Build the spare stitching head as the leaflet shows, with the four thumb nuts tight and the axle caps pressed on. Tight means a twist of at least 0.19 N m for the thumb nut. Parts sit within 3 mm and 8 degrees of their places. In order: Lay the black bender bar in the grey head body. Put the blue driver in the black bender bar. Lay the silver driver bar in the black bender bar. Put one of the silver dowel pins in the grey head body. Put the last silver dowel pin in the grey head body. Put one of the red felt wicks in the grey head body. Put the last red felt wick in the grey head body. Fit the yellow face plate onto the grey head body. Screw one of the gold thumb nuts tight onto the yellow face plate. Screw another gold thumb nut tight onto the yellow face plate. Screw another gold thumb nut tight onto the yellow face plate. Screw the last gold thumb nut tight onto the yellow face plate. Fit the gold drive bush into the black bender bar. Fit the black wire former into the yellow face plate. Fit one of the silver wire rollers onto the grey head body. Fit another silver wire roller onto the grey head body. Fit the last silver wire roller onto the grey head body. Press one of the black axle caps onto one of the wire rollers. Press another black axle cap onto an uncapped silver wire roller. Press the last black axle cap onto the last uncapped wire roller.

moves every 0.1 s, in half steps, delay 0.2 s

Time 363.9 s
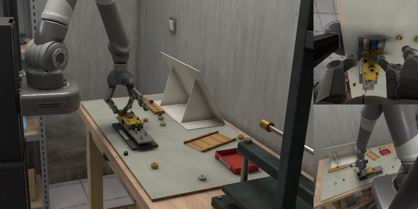C519 R467653677500600501597500523019t500477675i530604672m500520677r470603672e430497649

R498500499500538500500i500495502r500496503
R500500500500526500500
hold
hold
Rt500508498m500489496r500499500
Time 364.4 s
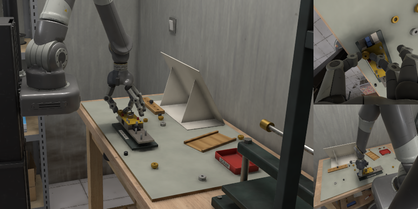C519 R466653677500600501599500483019t500477675i530595676m500520678r470596676e428497651

Rt500503499m500495498
Rt500499500m500501500r500501500
Rt500498500m500502500
Rt500498500m500502500
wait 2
R498500499500492500500i500507497m500501500r500506496
R498500499500480500500t500499500i500516492r500514492
R501500498500464500500i500517490m500501500r500520487
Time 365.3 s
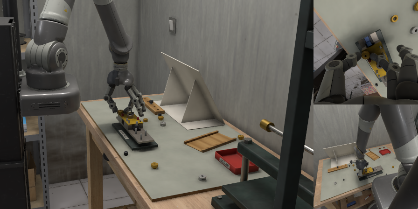C519 R466652677500600501599500484025t500475676i530595676m500523678r470597676e428497651

R501500498500448500500i500516489r500516489
R500500500500438500500i500515489r500514490
R500500500500430500500i500510492r500509493
R500498500501432498500i500506495
R500498500501440498500i500503497
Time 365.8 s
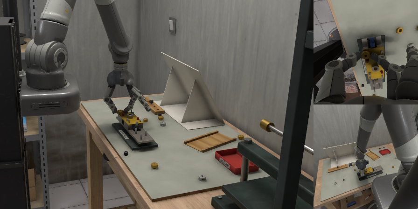C519 R467653677500600501595500531027t500474676i530620661m500524678r470621660e431497648

R500500500500454500500r500501499
R500500500500468500500r500501499
R500500500500484500500
hold
hold
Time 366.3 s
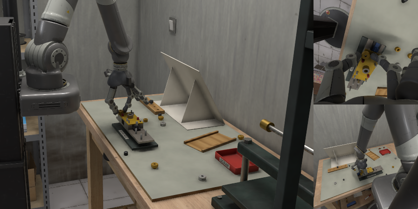C519 R468652678500600502571499570027t500474676i530624657m500524678r470624657e434497645

hold
Rt500501500m500499500
Rt500503499i500499502m500496499r500499501
Rt500501500i500501500m500499500r500501500
Rt500501500m500498500
Rt500504499i500497503m500493498r500497502
Rt500508498i500493506m500487496r500493506
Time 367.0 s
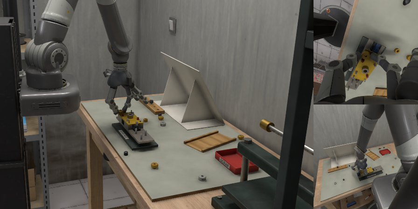C519 R468652678500600502571499570024t500475675i530625656m500523678r470625657e434497645

R500500500500504500500t500509497i500490508m500487495r500491507
R500500500500514500500t500509497i500491507m500487495r500493505
R500500500500528500500i500492506r500495504
R500498500500544500500i500492505m500487496r500499501
R500498500500556500500i500492505r500500499
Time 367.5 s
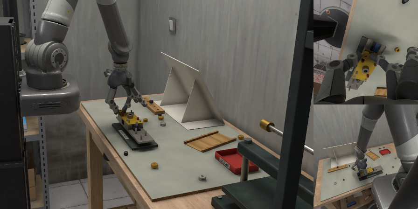C519 R468653678500600502575499567020t500477675i530615665m500520677r470611668e434497646

R498500499500566500500i500492505
R498500499500570500500i500492505
R500500500500564500500
R500500500502554501500
R500498500502540501500
